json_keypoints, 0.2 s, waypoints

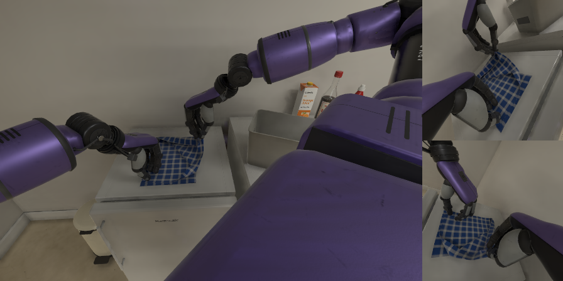R 626 -585 132, 0 0 -100, 98 17 0, 0, tips 27 77 214, 36 99 219, 7 97 217, -22 95 213, -49 99 191. L 692 -341 28, 1 -2 -100, -34 94 -2, 20, tips 27 -62 216, 36 -108 218, 7 -108 218, -22 -105 213, -48 -109 191. Head -49 34. Camera 118 -67 605, 53 -62 -57, -75 -66 1
{"right": {"points": [625.8, -584.5, 251.8, 616.0, -586.3, 131.8, 635.7, -582.9, 131.8], "thumb": [26.6, 77.3, 214.4], "index": [36.1, 99.4, 219.0], "middle": [7.2, 96.7, 217.5], "ring": [-22.3, 95.0, 212.6], "little": [-48.7, 98.7, 191.2]}, "left": {"points": [691.4, -338.9, 147.7, 685.2, -322.7, 27.3, 699.0, -360.3, 28.2], "thumb": [26.8, -61.8, 216.1], "index": [36.5, -107.9, 218.4], "middle": [7.1, -108.2, 218.3], "ring": [-21.8, -105.1, 212.6], "little": [-48.1, -108.6, 191.0]}, "head": [-0.854, 0.601]}

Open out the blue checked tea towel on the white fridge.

{"right": {"points": [626.6, -584.6, 251.7, 616.5, -586.3, 131.7, 636.6, -582.7, 131.7], "thumb": [29.6, 97.8, 205.9], "index": [35.3, 84.1, 213.6], "middle": [7.4, 92.2, 215.6], "little": [-48.6, 99.1, 191.2]}, "left": {"points": [691.3, -338.2, 145.7, 687.6, -328.7, 25.3, 697.2, -354.2, 26.1], "thumb": [27.8, -72.8, 213.1], "index": [36.5, -101.9, 217.4], "middle": [7.1, -105.3, 217.3], "ring": [-21.9, -104.9, 212.6], "little": [-48.2, -108.8, 191.0]}}
